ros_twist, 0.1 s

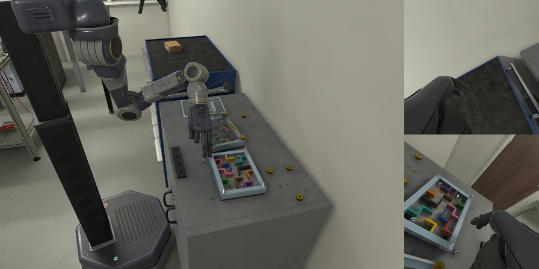R 337 -360 83, 1 0 -100, -34 -94 -1, 96, tips 15 -12 123, 24 105 125, 6 106 126, -10 40 66, -21 39 59. L 398 312 383, 0 0 -100, -100 0 0, 96, tips 15 12 123, 21 -106 124, 4 -106 125, -13 -107 122, -28 -104 102. Base. Camera 17 -979 643, 36 72 -60, 90 -44 0

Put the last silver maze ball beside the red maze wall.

right_twist: {linear: {x: 0.001, y: -0.005, z: -0.052}, angular: {x: 0.00, y: 0.00, z: 0.00}}
right_gripper: {position: 0.078}
right_thumb: {thumb_x: 0.000, thumb_y: 0.023, thumb_z: -0.006}
right_index: {index_x: 0.000, index_y: -0.036, index_z: -0.002}
right_middle: {middle_x: 0.000, middle_y: -0.024, middle_z: -0.005}
right_ring: {ring_x: 0.000, ring_y: 0.000, ring_z: 0.000}
right_little: {little_x: 0.000, little_y: 0.000, little_z: 0.000}
left_twist: {linear: {x: 0.000, y: 0.000, z: 0.000}, angular: {x: 0.00, y: 0.00, z: 0.00}}
left_gripper: {position: 0.096}
left_thumb: {thumb_x: 0.000, thumb_y: 0.000, thumb_z: 0.000}
left_index: {index_x: 0.000, index_y: 0.000, index_z: 0.000}
left_middle: {middle_x: 0.000, middle_y: 0.000, middle_z: 0.000}
left_ring: {ring_x: 0.000, ring_y: 0.000, ring_z: 0.000}
left_little: {little_x: 0.000, little_y: 0.000, little_z: 0.000}
cmd_vel: {linear: {x: 0.000, y: 0.000}, angular: {z: 0.00}}
